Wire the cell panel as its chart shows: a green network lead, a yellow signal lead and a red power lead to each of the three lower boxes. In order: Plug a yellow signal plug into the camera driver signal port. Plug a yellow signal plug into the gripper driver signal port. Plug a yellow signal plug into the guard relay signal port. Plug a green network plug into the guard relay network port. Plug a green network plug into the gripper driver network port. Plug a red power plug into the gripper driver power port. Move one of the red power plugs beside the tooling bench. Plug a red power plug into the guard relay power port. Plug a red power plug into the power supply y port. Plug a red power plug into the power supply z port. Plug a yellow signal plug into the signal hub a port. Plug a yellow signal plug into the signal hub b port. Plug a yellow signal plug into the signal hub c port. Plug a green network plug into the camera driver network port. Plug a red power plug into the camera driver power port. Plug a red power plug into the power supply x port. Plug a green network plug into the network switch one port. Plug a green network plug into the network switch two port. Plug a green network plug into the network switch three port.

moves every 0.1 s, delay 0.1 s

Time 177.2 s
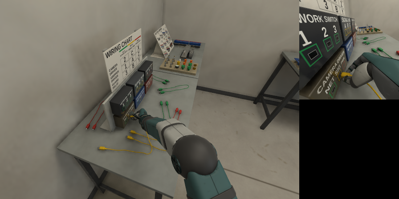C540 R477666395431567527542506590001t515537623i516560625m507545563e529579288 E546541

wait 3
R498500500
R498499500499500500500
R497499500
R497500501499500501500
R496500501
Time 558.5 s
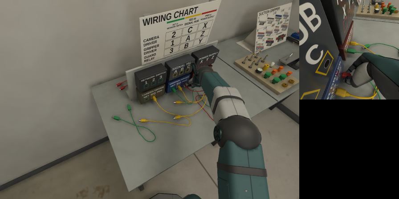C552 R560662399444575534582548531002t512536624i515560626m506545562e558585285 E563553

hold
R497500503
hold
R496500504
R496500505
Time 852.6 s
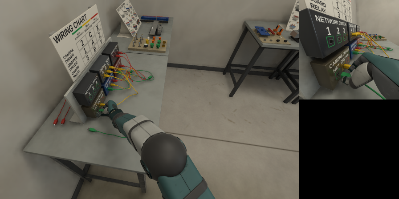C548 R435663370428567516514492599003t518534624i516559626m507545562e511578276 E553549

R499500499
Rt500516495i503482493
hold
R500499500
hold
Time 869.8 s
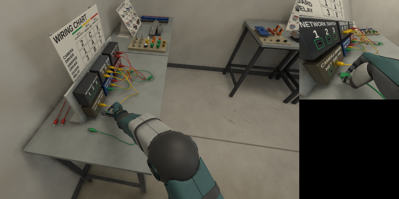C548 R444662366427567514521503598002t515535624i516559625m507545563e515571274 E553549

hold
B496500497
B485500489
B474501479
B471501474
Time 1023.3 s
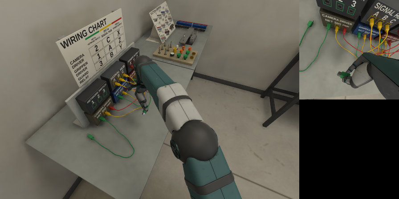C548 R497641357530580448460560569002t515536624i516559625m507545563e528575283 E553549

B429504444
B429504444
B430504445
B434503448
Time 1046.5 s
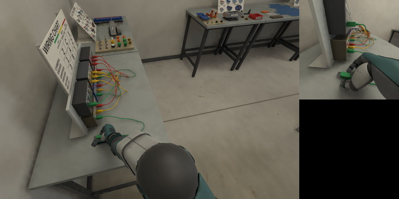C548 R438672334435576500500500600016t516525624i516569625m507544574e510565264 E553549

R500500500
hold
Rt499500500
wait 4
R500500501t499504500i500497500
hold
R501500501t500504500i500497500
Rt500504500i500497500
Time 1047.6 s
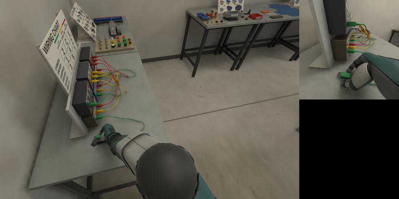C548 R438672334435576500500500600013t516528624i516567625m507544574e510565264 E553549

Rt499504500i499497500
Ri499497500
Rt499504500i500496500
Rt499504500i500496500
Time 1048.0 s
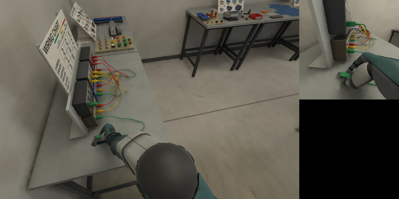C548 R438672334435576500500500600007t516532624i515564625m507544574e510565264 E553549

Rt499504500i500496500
Rt500502499i501498499
Rt500504498i501496498m500500497
Ri501497499
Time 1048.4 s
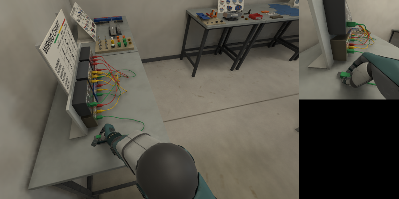C548 R438672334435576500500500600005t516533625i516562625m507544574e510565264 E553549

Rt499505499i500496500m500500497
Rm500500497
R500500500t500504499
hold
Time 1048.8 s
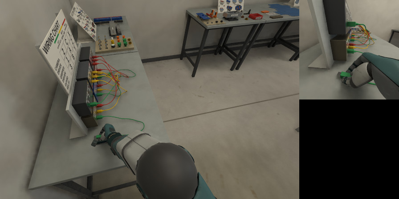C548 R438672334435576500500500600004t515534624i515561626m507544569e510565264 E553549

hold
Rt500509498i501492497
Rt501515496i502486495m500500498
Rt502519494i503482493m500500497
Rt502521492i504481492
Rt501518493i503483493m500500497
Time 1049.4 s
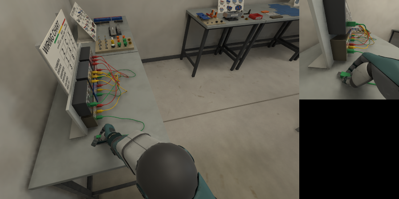C548 R438672334435576500500500600003t516535624i516560625m507544567e510565264 E553549

Rm500500497
hold
hold
R500499500t501511497i502489497
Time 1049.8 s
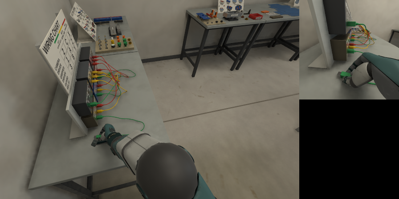C548 R438672334435576500500500600002t516535624i516560625m507544564e510565264 E553549

Rt500502500i500498500
R499499500t500498500i500502500m500500501
R500499500t500497500i500503500
R500499500
hold
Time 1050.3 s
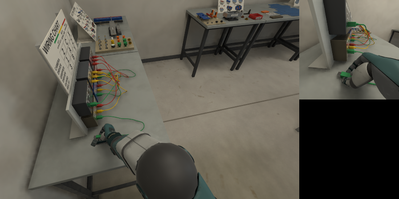C548 R438672334435576500500500600007t516532624i516563625m507544564e510565264 E553549

Rt499505500i500495500m499499510
hold
Rt499505500i500494500
Rt500503499i500496499m500501502
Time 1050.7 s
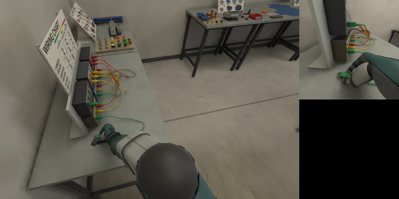C548 R438672334435576500500500600004t515534625i515562626m506543573e510565264 E553549

Rt501505498i501495498m500500498
Rm500500497
Rm500500497
Rm500500497
hold
Rm500500497
hold
Rt501508498i501492498
Rt502520493i503481493
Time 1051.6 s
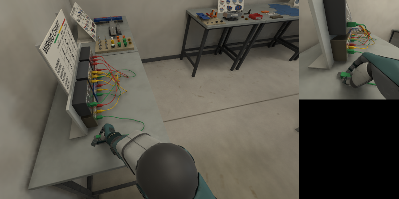C548 R438672334435576500500500600004t515534624i516561626m506544568e510565264 E553549

Rt504532485i506469485m500500499
Rt505537480i507464480m500500497
Rt505537480
Rt505536481i508463479m500500497
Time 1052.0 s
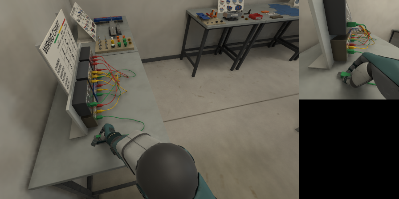C548 R438672334435576500500500600001t515536624i516560625m506544567e510565264 E553549

Rm500501498
Rm500501498
R502497500499501500500
R504493500499502501500
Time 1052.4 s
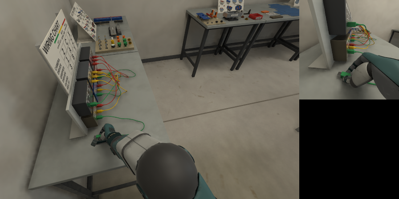C548 R438672334435576500500500600001t515536624i516560625m506545564e510565264 E553549

R507487500499503502500
R509484501499503503500
R510480502499503502500
R511478502
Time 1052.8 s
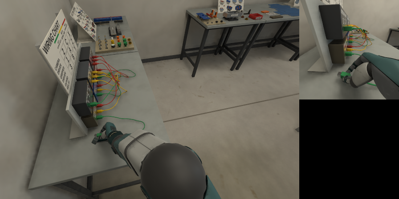C548 R440667334433574501503501600001t515536624i516560625m506545563e513561262 E553549

R512475503500502500500
R513476503500502500500
R512479504500502500500
R510483504
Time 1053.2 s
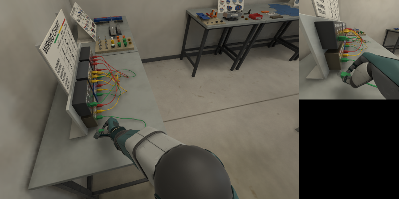C548 R445657336433574503507502600001t515536624i516560625m506545563e518555259 E553549

R507487503500501499500
R505489502500501500500
R503494501
hold
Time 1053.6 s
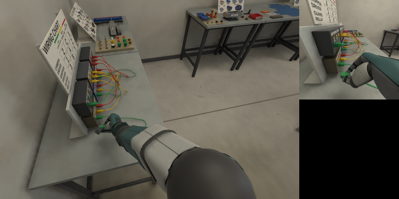C548 R448651337433574504509502600001t515536624i516560625m506545563e521552256 E553549

hold
hold
B507500506
B520500515
B535501527
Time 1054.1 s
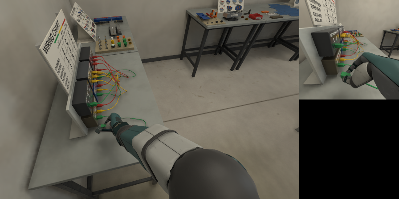C548 R449651337433574505509502600001t515536624i516560625m506545563e522551257 E553549

R501499501 B547502538
R499499499 B556502545
B562503547
B563503548
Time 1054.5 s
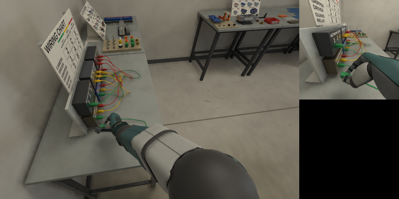C548 R449651337433574505509502600001t515536624i516560625m506545563e522551256 E553549

B561503546
B554502540
B544502533
B531501524
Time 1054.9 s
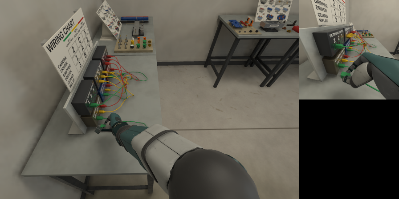C548 R448651337433574504509502600001t515536624i516560625m506545563e521551256 E553549

R499500499 B517501512
R500500500
hold
hold
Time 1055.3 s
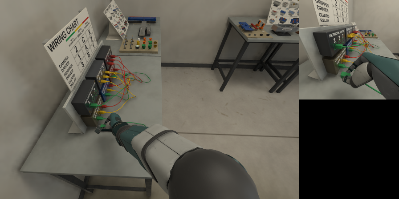C548 R448651337433574504509502600001t515536624i516560625m506545563e521551256 E553549

R501500500
hold
hold
hold
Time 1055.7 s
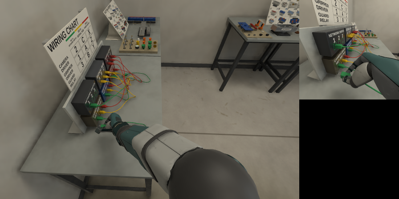C548 R449651337433574505509502600001t515536624i516560625m506545563e522551256 E553549

R501496500
R501493501
R502488502500501500500
R503484502
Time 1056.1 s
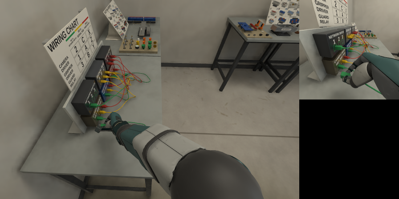C548 R449649337433574505509502600001t515536624i516560625m506545563e522551256 E553549

R503481503
R503479504500501500500
R502478506
R501478509499501500500
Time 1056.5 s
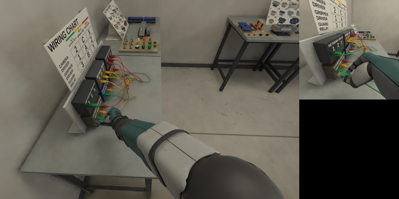C548 R450641339433574506510502599001t515536624i516560625m506545563e525548253 E553549

R501479511500501500500
R501480512500501500500
R500481513500501499500
R500484515
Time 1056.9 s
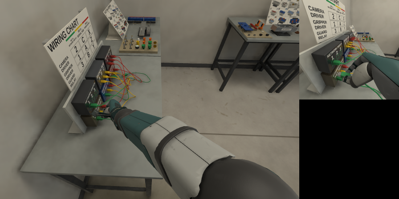C548 R450632343433574506512502599001t515536624i516560625m506545563e527546251 E553549

R500487518500501499500
R499488520501501499500
R499492521501501499500
R499496522
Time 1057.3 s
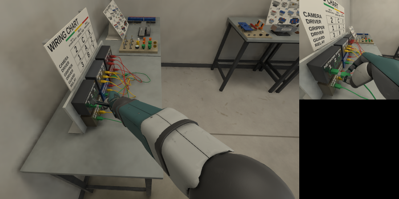C548 R450627351435575507513502599001t516536624i516560625m506545563e527547253 E553549

R498500523501501500500
R496502523501501500500
R495503522
R493505520501501500500
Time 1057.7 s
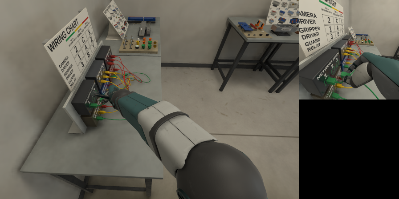C548 R448627360435576509514501599001t516536624i516560625m506545563e524552259 E553549

R492510516502500500500
R491514511503499500500
R489514507502498500500
R488511504
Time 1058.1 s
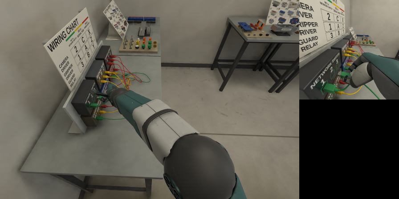C548 R444632366435576510513499599001t516536624i516560625m506545563e521557264 E553549

R490507502499499500500
R493503501
R497500500499500500500
hold
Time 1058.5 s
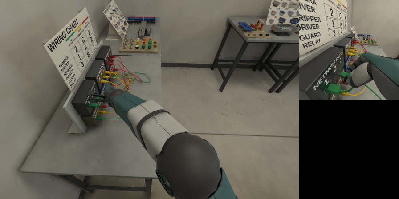C548 R440634367435576508512499599001t516536624i516560625m506545563e519561267 E553549

hold
R500500500
hold
hold
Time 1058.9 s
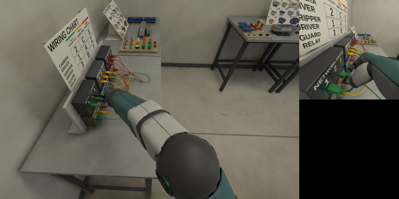C548 R440634367436576508512500599001t516536624i516560625m506545563e518561267 E553549

hold
hold
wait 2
R499500499
hold
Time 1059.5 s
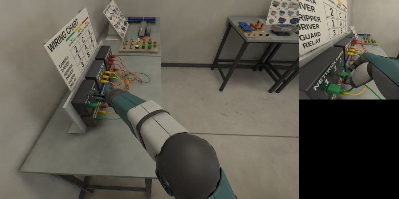C548 R440634367435576508512500599001t516536624i516560625m506545563e518561267 E553549

R498500500
R498500500
R498501500
R499500500500500500500
